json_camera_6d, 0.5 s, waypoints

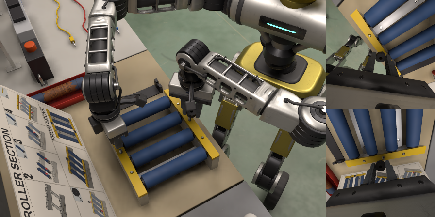R -125 81 848, 5 60 79, 49 68 -55, 27. L 79 8 892, 6 61 79, -94 -23 24, 27. Camera 842, -5 -61 -79
{"right": {"position": [-0.125, 0.081, 0.848], "rotation": [0.869, -0.421, 0.261, 0.492, 0.676, -0.548], "gripper": 0.027}, "left": {"position": [0.079, 0.008, 0.892], "rotation": [-0.326, 0.763, -0.559, -0.944, -0.226, 0.242], "gripper": 0.027}}

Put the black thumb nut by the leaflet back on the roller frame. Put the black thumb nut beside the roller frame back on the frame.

{"right": {"position": [-0.118, 0.095, 0.856], "rotation": [0.824, -0.477, 0.307, 0.564, 0.640, -0.522], "gripper": 0.017}, "left": {"position": [0.076, 0.009, 0.911], "rotation": [-0.165, 0.791, -0.589, -0.985, -0.098, 0.145], "gripper": 0.017}}
